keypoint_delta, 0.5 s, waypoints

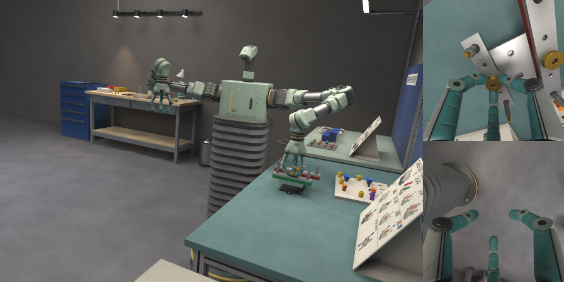R -268 244 1746, 0 100 0, -94 0 35, 63, tips 0 -39 147, 34 20 147, -34 20 147. L 393 420 1309, 0 100 0, 39 0 92, 23, tips 0 19 145, 16 -10 145, -18 -10 146. Base. Camera 513, 2 23 97, 100 -7 0

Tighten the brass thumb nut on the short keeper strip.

R500500500504500499495500502t500499500i500500500m500500500 L500500500486500511515500491t500504500i503498501m496498501 B499500500
